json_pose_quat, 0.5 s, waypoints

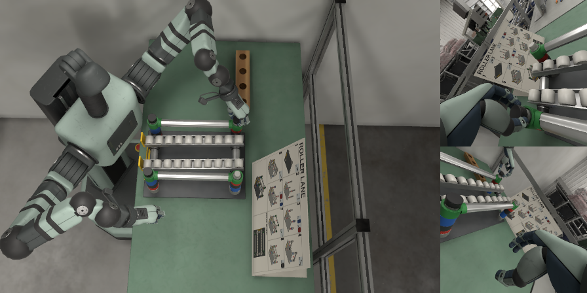R 381 -198 238, -1 -1 -100, 70 71 -1, 46, tips 12 10 104, 20 68 105, 6 68 105, -8 34 56. L 436 252 203, 0 0 -100, -99 16 0, 22, tips 13 -21 105, 20 -54 105, 4 -57 106, -8 -37 46. Base. Camera 722 -375 1656, -18 33 -93, 85 52 2
{"right": {"position": [0.381, -0.198, 0.238], "rotation": [0.001, -0.378, -0.926, 0.004], "gripper": 0.046, "thumb": [0.012, 0.010, 0.104], "index": [0.020, 0.068, 0.105], "middle": [0.006, 0.068, 0.105], "ring": [-0.008, 0.034, 0.056]}, "left": {"position": [0.436, 0.252, 0.203], "rotation": [0.003, -0.646, 0.763, 0.001], "gripper": 0.022, "thumb": [0.013, -0.021, 0.105], "index": [0.020, -0.054, 0.105], "middle": [0.004, -0.057, 0.106], "ring": [-0.008, -0.037, 0.046]}, "base": [0.000, 0.000, 0.000]}

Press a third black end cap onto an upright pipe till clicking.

{"right": {"index": [0.020, 0.069, 0.105]}, "left": {"position": [0.436, 0.252, 0.194], "gripper": 0.007, "thumb": [0.012, -0.036, 0.101], "index": [0.020, -0.049, 0.104], "middle": [0.004, -0.046, 0.102]}}
